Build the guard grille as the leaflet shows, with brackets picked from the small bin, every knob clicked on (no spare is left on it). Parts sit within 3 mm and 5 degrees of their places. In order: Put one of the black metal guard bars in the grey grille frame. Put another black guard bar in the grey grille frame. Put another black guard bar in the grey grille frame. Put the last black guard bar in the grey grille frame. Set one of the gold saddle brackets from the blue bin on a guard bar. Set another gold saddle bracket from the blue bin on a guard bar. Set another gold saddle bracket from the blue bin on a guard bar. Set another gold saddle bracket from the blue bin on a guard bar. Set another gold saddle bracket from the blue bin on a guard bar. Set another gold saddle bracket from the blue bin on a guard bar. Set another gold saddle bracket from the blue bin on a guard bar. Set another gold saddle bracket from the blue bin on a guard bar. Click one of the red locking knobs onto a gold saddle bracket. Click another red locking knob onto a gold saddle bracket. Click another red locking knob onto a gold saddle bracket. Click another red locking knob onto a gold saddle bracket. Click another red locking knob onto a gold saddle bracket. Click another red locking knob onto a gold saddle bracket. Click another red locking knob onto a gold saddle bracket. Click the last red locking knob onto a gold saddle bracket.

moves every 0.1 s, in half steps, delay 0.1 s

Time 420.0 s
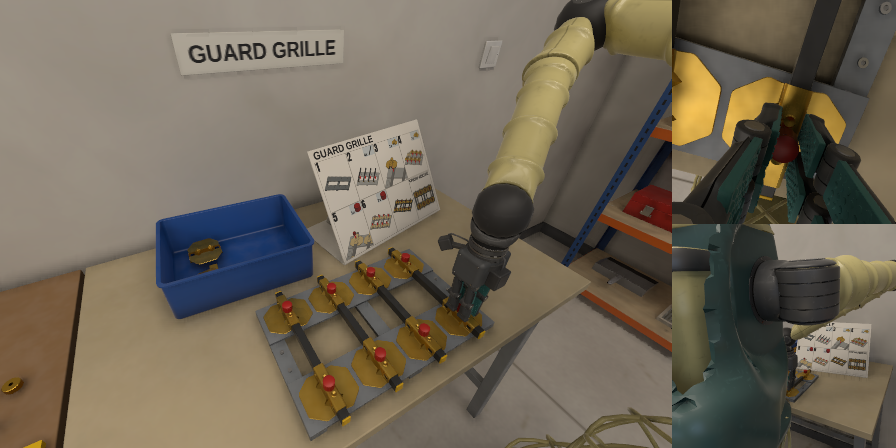C536 R566624351499600500587501549016e628506434

R499500498500500500518
hold
hold
R500500500
hold
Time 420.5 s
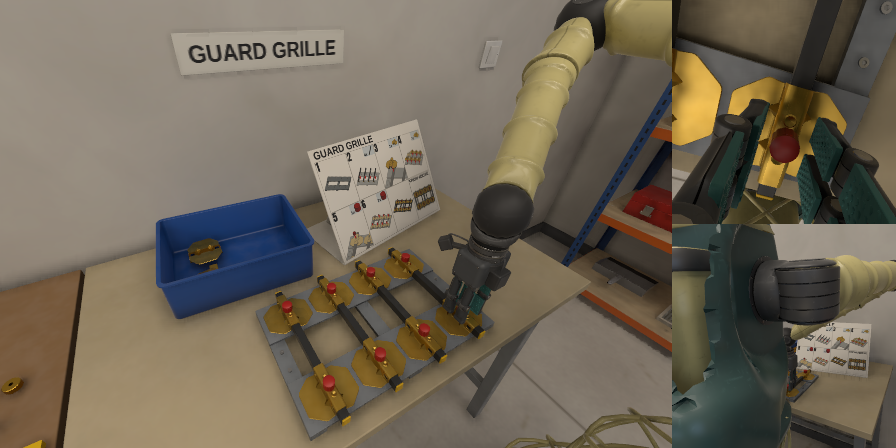C536 R566624351499600500587501549034e628506434

hold
R499490498
R499480498501500497504
R499468498
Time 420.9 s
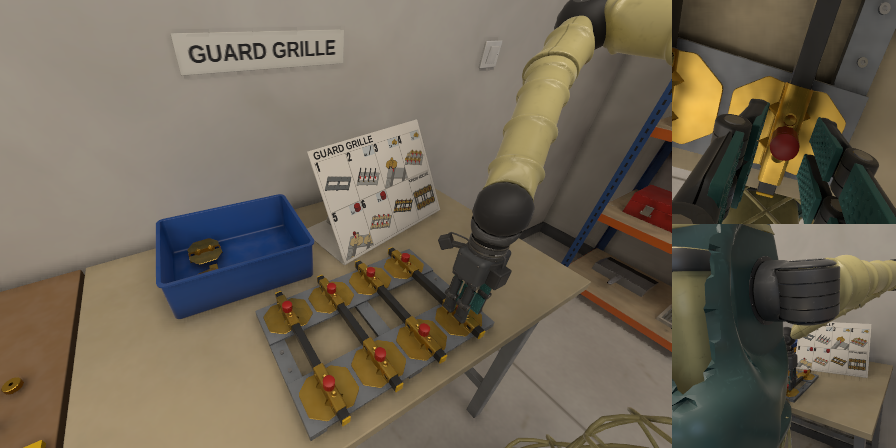C536 R566621351500600500587500549037e628504434

R502458499500500500513
R512446507e529462505
R520438516500500500512
R529434519
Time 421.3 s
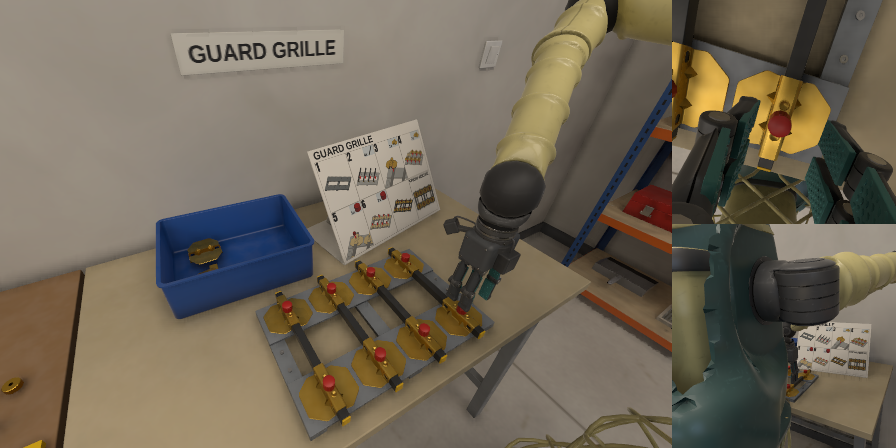C536 R568611352499600500587500549058e634495434

R536432522499500498512e565446508
R538430525
R539430527500500500513
R541432526e581452499
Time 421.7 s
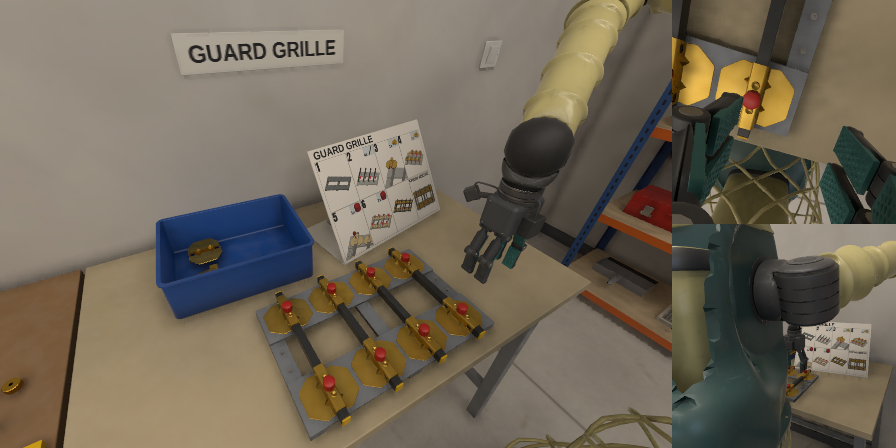C536 R577594358499600500587501549081e649483436

R539434527502500499512
R538436525
R536440526499500498508
R530452523e572478493
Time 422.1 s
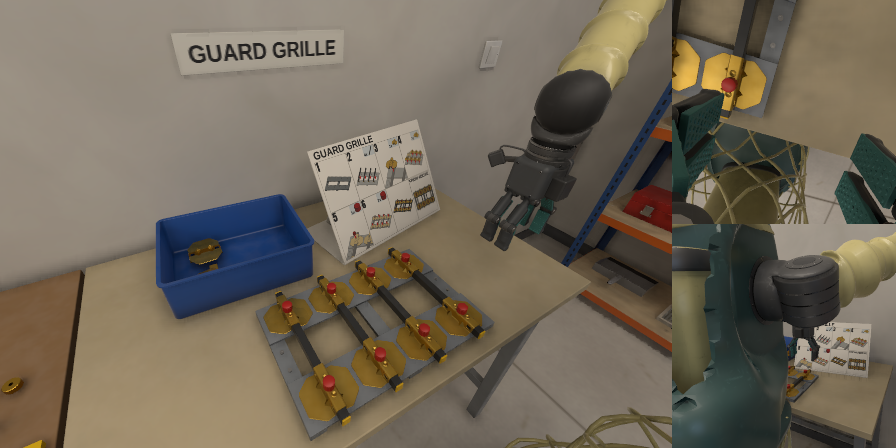C536 R585582363499600500587501549098e668473434

R525464520
R516476513
R509484506
R504492502
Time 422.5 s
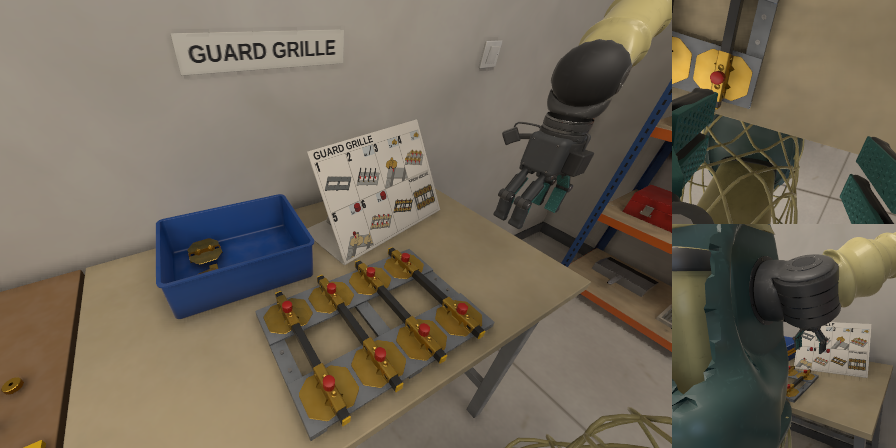C536 R589576366499600500587501549098e677471433

R500498500502500499505
hold
hold
R500500500500500500497
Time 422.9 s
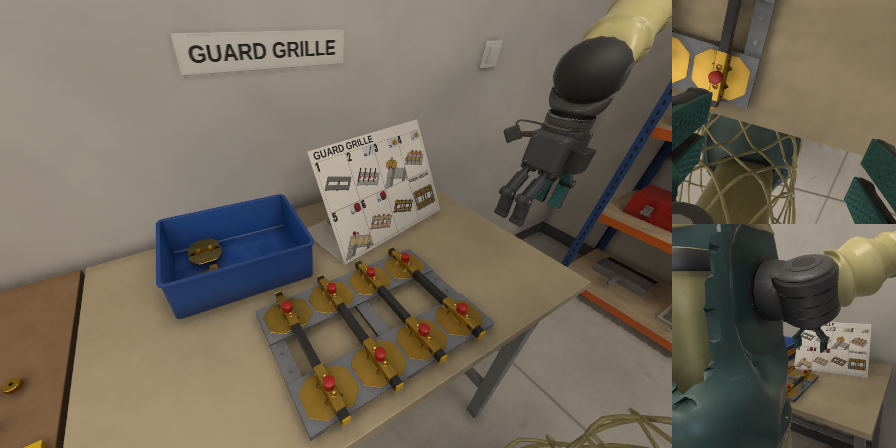C536 R589576366500600500587500549103e677471433

hold
hold
hold
hold
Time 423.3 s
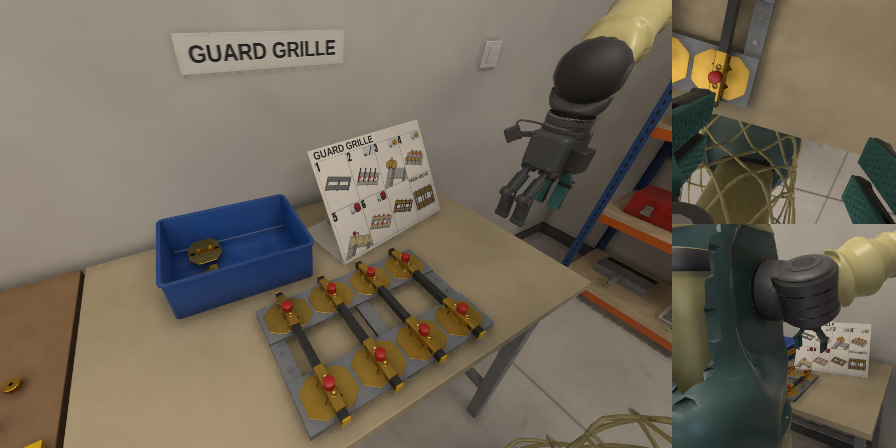C536 R589576367500600500587500549100e677471433

hold
hold
hold
hold
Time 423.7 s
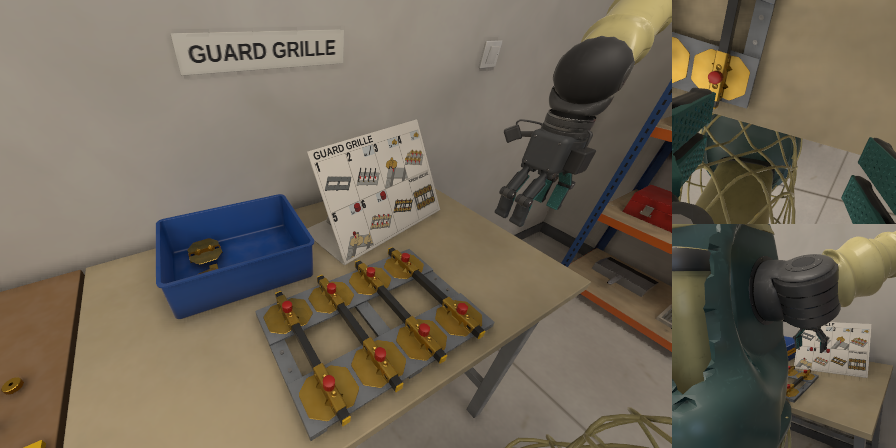C536 R589576367500600500587500549100e677471433

hold
hold
hold
hold
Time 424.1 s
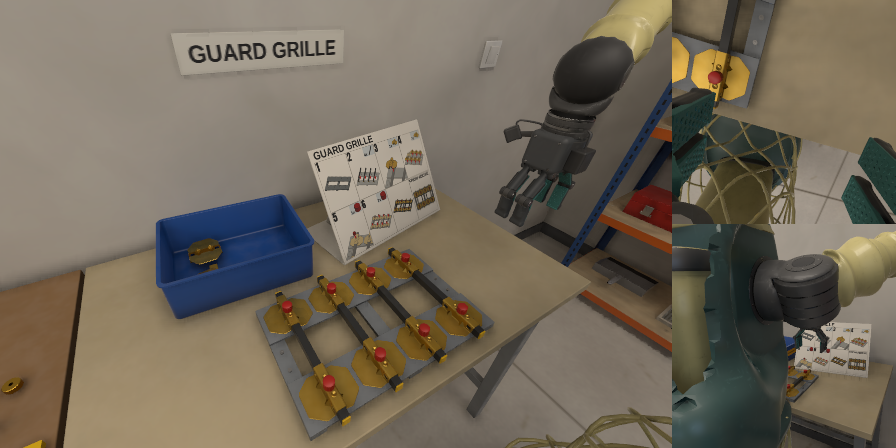C536 R589576367500600500587500549100e677471433

done
